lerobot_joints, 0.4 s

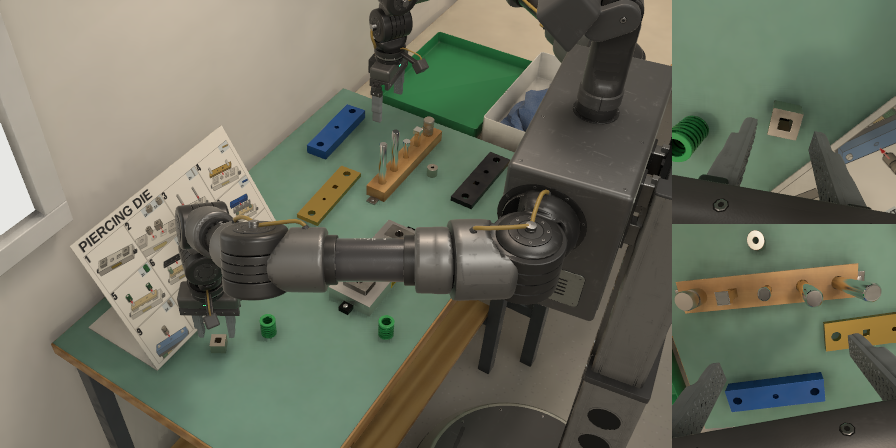R joints 98 44 -101 96 -84 5 142, 535 -342 1040, 0 0 -100, 0 100 0, 110. L joints 90 28 -120 70 -61 10 70, 606 311 905, 0 -1 -100, 91 42 0, 48. Torso joints 826. Base. Camera -41 1043 2119, 33 -63 -70, -89 -45 -2
{"right_j1.pos": 98.2, "right_j2.pos": 43.8, "right_j3.pos": -101.1, "right_j4.pos": 96.4, "right_j5.pos": -84.0, "right_j6.pos": 5.3, "right_j7.pos": 142.3, "right_grip.pos": 100, "left_j1.pos": 89.7, "left_j2.pos": 27.8, "left_j3.pos": -119.7, "left_j4.pos": 70.1, "left_j5.pos": -61.3, "left_j6.pos": 9.7, "left_j7.pos": 69.7, "left_grip.pos": 43, "t1.pos": 825.5, "forward.pos": 0.0, "left.pos": 0.0, "turn_left.pos": 0.0}

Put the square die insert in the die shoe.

{"right_j1.pos": 98.2, "right_j2.pos": 43.8, "right_j3.pos": -101.1, "right_j4.pos": 96.3, "right_j5.pos": -84.0, "right_j6.pos": 5.4, "right_j7.pos": 142.3, "right_grip.pos": 100, "left_j1.pos": 88.8, "left_j2.pos": 27.5, "left_j3.pos": -119.8, "left_j4.pos": 69.3, "left_j5.pos": -60.6, "left_j6.pos": 9.1, "left_j7.pos": 69.7, "left_grip.pos": 43, "t1.pos": 825.5, "forward.pos": 0.0, "left.pos": 0.0, "turn_left.pos": 0.0}
